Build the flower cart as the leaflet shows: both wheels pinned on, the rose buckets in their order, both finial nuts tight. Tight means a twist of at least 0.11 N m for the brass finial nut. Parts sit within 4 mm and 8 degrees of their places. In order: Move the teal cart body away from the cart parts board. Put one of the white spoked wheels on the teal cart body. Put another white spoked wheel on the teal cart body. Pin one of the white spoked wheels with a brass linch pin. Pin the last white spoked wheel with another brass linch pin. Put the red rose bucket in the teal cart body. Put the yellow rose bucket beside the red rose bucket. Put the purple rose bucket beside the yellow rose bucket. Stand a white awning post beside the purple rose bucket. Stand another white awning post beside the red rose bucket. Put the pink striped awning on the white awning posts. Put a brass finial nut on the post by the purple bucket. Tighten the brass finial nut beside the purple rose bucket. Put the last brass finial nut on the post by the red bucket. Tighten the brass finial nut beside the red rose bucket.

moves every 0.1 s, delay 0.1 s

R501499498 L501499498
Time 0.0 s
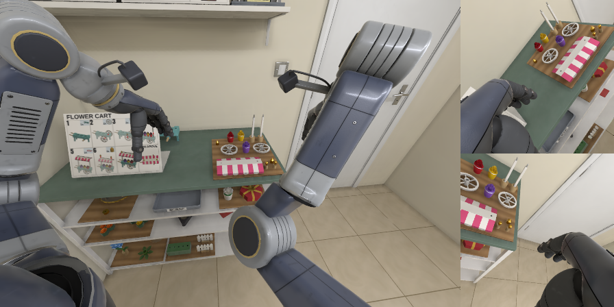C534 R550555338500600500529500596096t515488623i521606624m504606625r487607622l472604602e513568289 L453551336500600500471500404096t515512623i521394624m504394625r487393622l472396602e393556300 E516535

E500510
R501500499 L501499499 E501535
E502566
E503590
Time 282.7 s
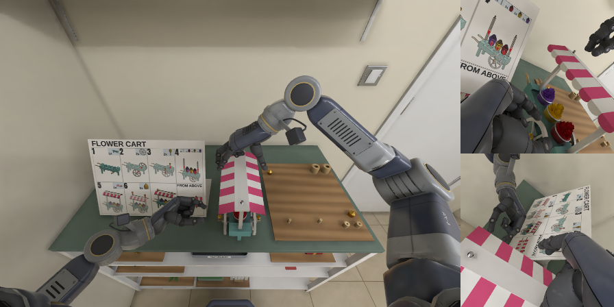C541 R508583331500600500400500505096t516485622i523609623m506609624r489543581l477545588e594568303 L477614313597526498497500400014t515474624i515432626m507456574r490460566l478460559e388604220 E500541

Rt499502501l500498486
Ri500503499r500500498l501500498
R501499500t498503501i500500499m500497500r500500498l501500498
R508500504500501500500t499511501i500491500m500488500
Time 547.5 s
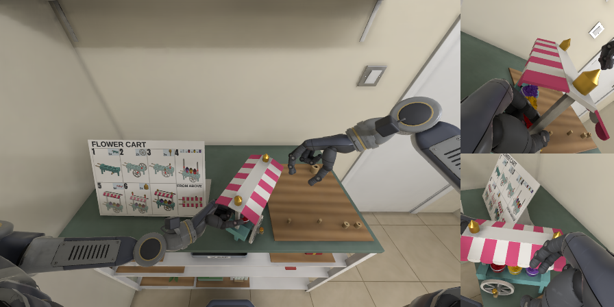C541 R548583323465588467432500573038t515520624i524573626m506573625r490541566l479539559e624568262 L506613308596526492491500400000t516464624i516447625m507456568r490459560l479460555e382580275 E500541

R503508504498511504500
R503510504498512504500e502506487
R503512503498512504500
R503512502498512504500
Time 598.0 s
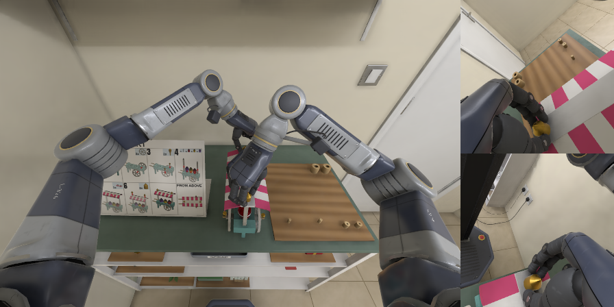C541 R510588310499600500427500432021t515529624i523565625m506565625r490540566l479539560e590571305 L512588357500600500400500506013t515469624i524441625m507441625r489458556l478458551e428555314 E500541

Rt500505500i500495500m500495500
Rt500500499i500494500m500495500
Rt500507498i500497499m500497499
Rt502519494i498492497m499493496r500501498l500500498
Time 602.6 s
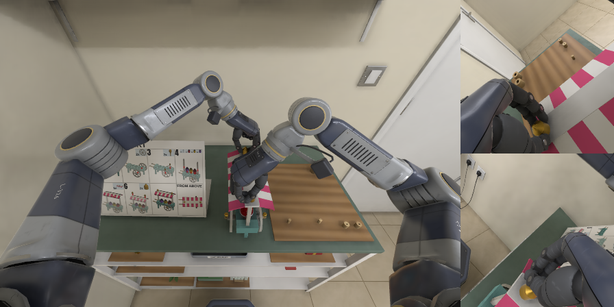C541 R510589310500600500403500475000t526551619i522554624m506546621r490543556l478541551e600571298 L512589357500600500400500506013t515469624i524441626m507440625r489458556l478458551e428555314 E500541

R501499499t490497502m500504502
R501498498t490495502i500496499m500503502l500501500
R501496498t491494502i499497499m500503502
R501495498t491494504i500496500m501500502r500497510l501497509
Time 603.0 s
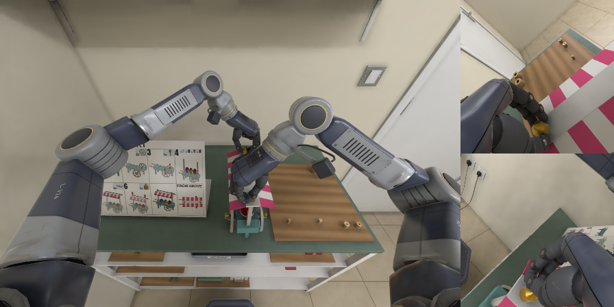C541 R510588309500600500403500475000t523548621i524555625m506551623r490543556l478542551e600570298 L512589357500600500400500506013t515469624i524441626m506440625r489458556l478458551e428555314 E500541

R501494498t493494504i500495500
R500492499t494496503e502493500
R500491499t496498500m500499500l500500502
R500491499t498503498i499495498m500498499r500500499l500501498
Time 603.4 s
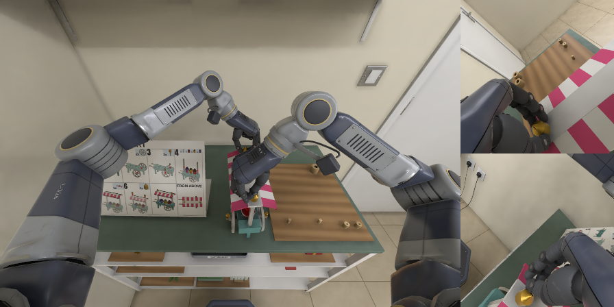C541 R510585309500600500403500475000t517543624i524553626m507550625r490540565l479539560e600568298 L512589357500600500400500506013t515469624i524441626m506441625r489458556l478458551e428555314 E500541

R499489500t499503499r500500497l501500497
R499488500t499503499i499497499m500499500l501500497
R499488500r500501497l500501498
R499491500t499502499
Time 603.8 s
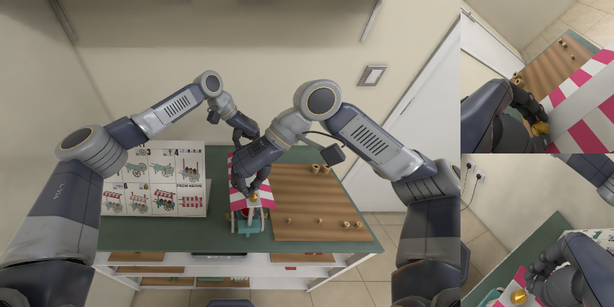C541 R510581309500600500403500474000t517543624i524552626m507549624r490540563l479539557e599565299 L512589357500600500400500506013t515469624i524441626m506441625r489458556l478458551e428555314 E500541

hold
R499499499
hold
hold
L499504499
Rr500500501
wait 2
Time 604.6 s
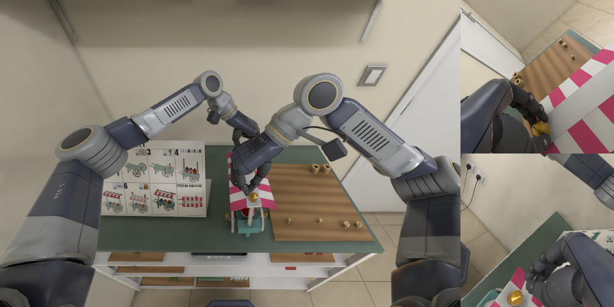C541 R510578309500600500403500474000t517542624i524552626m506549625r490541562l479540556e599564300 L512589357501600500400501506013t515469624i524441626m506441625r489458556l478458551e428555314 E500541

L499506499
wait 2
Lt498491497i499503499
Lt498492498m499506498
Lt498493498i500502499m499505498
hold
L499506500t498493498r500500501l500500501
Lt498494498
Lm501504499
Li499502500r500500501
Lt499495499i499501500m500503499
L498507499t499498500i500501500m499501500
Lt500501500i500499500m499499500r500500499
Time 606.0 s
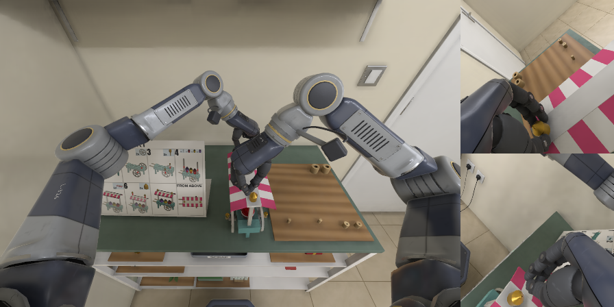C541 R510578309500600500403500474000t517542624i524552626m506549625r490541562l479540556e599564300 L512589357501600500400501506013t515469624i524441625m506441625r490458558l478458552e428555315 E500541

Lt500502500i500497500m500498500
Lt500504500i500496500m500496500
Lt500505500i501495500m500496500
L499506500i501495501
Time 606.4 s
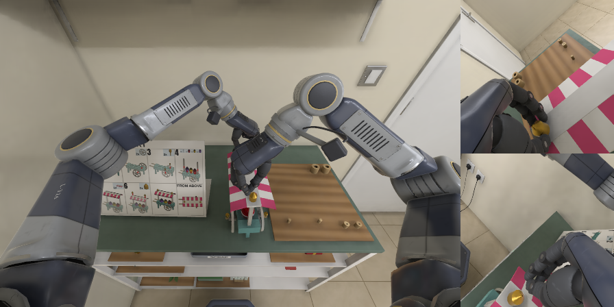C541 R510578309500600500403500474000t517542624i524552626m506549625r490541562l479540556e599564300 L512589357501600500400501506017t515471624i524440625m506438625r490458557l478458552e428555315 E500541

Li501495501m500497500
Lt500499500i501495501m500497500
Li501494501
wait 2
L499502499i500495502
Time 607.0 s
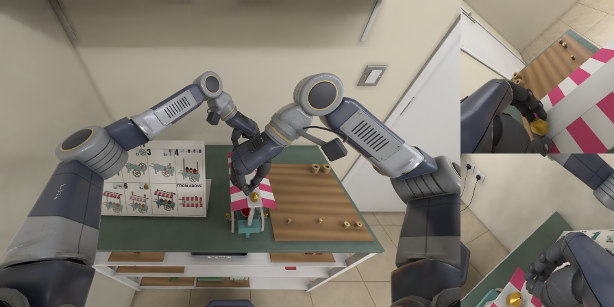C541 R510578309500600500403500474000t517542624i524552626m506549625r490541562l479540556e599564300 L512589357501600500400501506023t515473624i524437624m506435624r490458557l478458552e428556314 E500541

L499500499i500494502m500500501
L500498499
L501496499m500501500
L501493499
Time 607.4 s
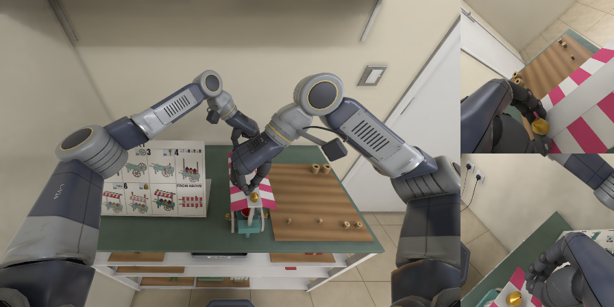C541 R510578309500600500403500474000t517542624i524552626m506549625r490541562l479540556e599564300 L512589357500600500400500506025t515473624i524431626m506434625r490458557l478458552e428555314 E500541

L501490499i500501500m500499500r500500503l501502502
L501487499i500502499r500501504l500501503e505490500
L501485499i499502499m501498500r500501503l501502505
L501483498r500502504
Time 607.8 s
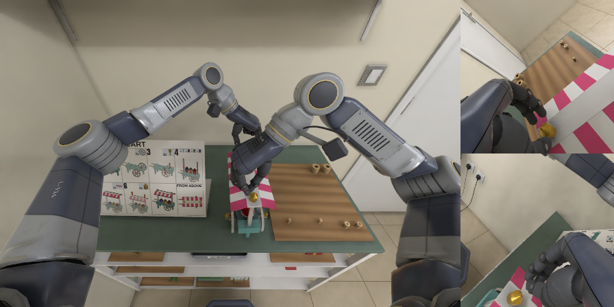C541 R510578309500600500403500474000t517542624i524552626m506549625r490541562l479540556e599564300 L513585357500600500400500506025t515473624i524432626m506434625r490458559l478460554e429552314 E500541

L500483498r500502504l500500503
L499484498l500500502
L499486499r500500502
L499492499l501500501
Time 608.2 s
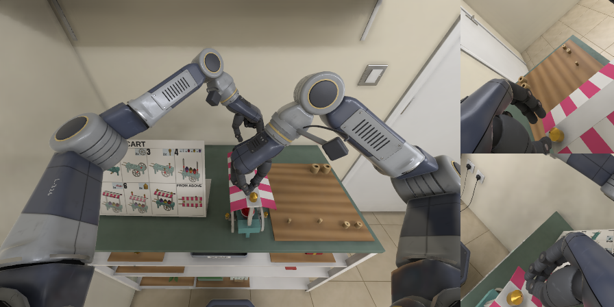C541 R510578309500600500403500474000t517542624i524552626m506549625r490541562l479540556e599563300 L513577357500600500400500506025t515473624i523433625m506433625r490461564l478461558e431548314 E500541

Lt500501500r500499501l501500501
Lr500499501
hold
R501499499t499501500i499498499m500501500 L498499498t500505500i500495500m500495500
R508499498501503500500t498490502i501510502m501512503r500500501l500499501 L492497494500498500500t500513500i500486500m500486500
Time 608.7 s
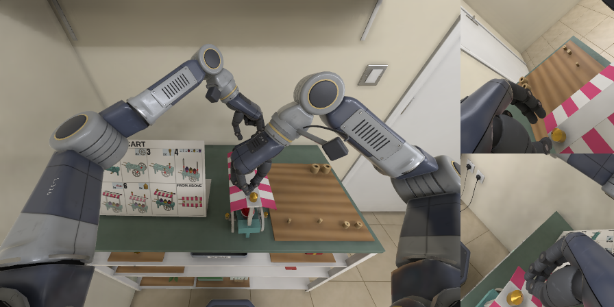C541 R510578309500600500403500474000t517542624i524552626m506549625r490541562l479540556e599563300 L513575357500600500400500506026t515474624i523433625m506433625r490460566l479461559e431548314 E500541

R517498498501507500500t498468503i503529503m502531504r500500502l500499502 L485494489500496500500t500521500i500479500m500479500
R525497497500509500500t499455500i503543500m500540501r500499503l500499503e522502479 L477492485500495500500t500526500i500475500m500475500e473495491
R531497496500511500500t500463499i499532499m499536498r500500502l500500502 L472491482500495500500t500520500i500483500m500481500
R535498497500512500500i497521497m498522497r500500502 L467492478500494500500i500490500
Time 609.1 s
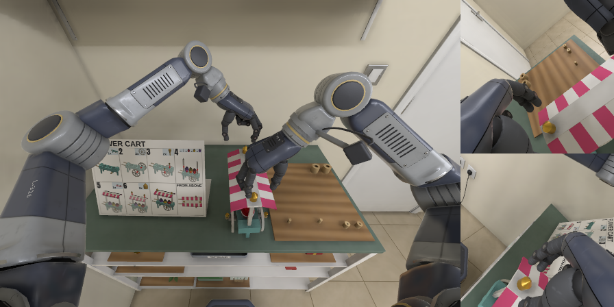C541 R519577309500600500401500485062t515507626i527586628m508584628r490540565l478539559e605564294 L505573352500600500400500500076t515498624i524407626m507407625r490460566l479461559e423546311 E500541

R537499499500512500500r500500501e524507468 L466492476500493500500t500504500i500496500e462496481
R537501499500512499500t500498499 L466493476500493500500
R537503498500512499500 L467495477499493500500
R537505499500512500500 L468497477499493500500
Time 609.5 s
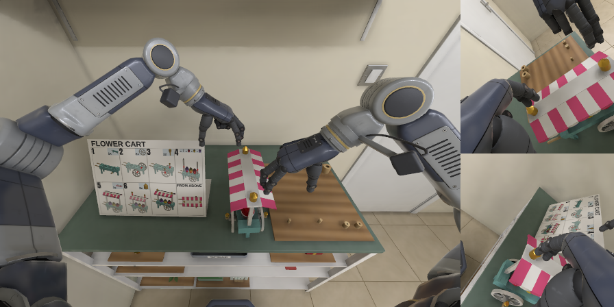C541 R535577308500600501400500504089t515495625i524599626m506599626r490540566l478539559e616568280 L490570342500600501401500489090t515506624i524401626m507401625r490460566l479461559e406545303 E500541

R537508500500511500500e514513466 L467499476499493501500e471511478
R536512500500510499500 L467500475500493501500
R534516501500510499500 L467500473500493500500e473516475
R533519501500510499500 L467500472499493500500e476520476
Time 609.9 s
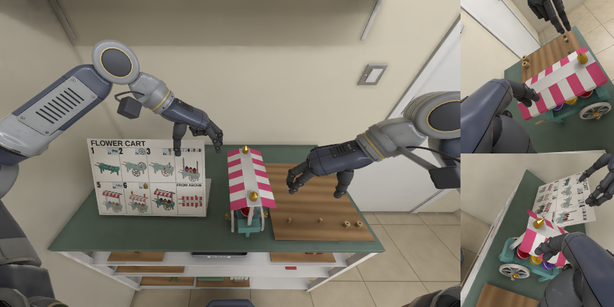C541 R552581309499600501402499521090t515494624i524599626m506599626r490540566l478539559e622574264 L476569332500600501402500478090t515506624i524401626m507401625r490460566l479461559e392548292 E500541

R532522501500510499500 L468501473499493500500
R530521502500509500500 L472502475499493500500
R526519502500507500500 L476503478500494501500
R520516501500505499500e498510483 L481503482500496501500
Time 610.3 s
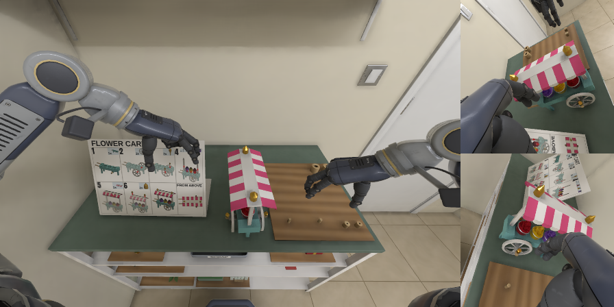C541 R566591310499600501406499535090t515494624i524599626m506599626r490540566l478539559e623584251 L463570321500600501405500468090t515506624i524401626m507401625r490460566l479461559e382556280 E500541

R515512501500504499500 L487502487499497500500
R508506501 L493500493
hold
hold
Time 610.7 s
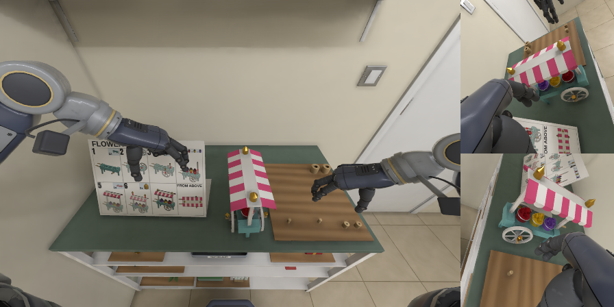C541 R571596311500600500408500539090t515494624i524599626m506599626r490540566l478539559e622588246 L458571317500600500407500464090t515506624i524401626m507401625r490460566l479461559e378559272 E500541

L500500499
hold
hold
hold
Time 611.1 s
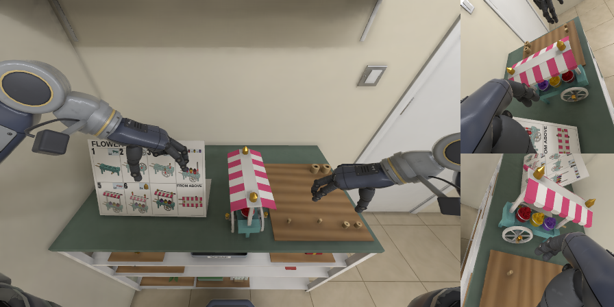C541 R571596311500600500408500539090t515494624i524599626m506599626r490540566l478539559e622588246 L458571317500600500407500464090t515506624i524401626m507401625r490460566l479461559e378558272 E500541

hold
hold
hold
hold
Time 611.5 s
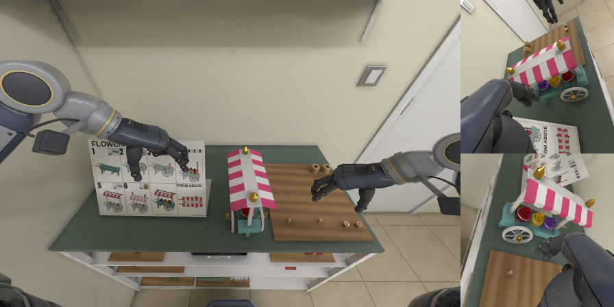C541 R571596311500600500408500539090t515494624i524599626m506599626r490540566l478539559e622588246 L458571317500600500407500464090t515506624i524401626m507401625r490460566l479461559e378558272 E500541

done
